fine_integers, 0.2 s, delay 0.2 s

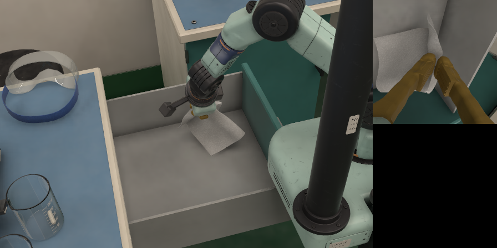R 349 247 125, 52 -1 -85, 85 -2 52, 1. Camera -449 408 889, 70 -11 -71, -23 -97 -7
34918,24731,12492,19313,18860,5396,117

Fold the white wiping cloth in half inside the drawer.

35273,25031,14073,18784,18747,5859,366
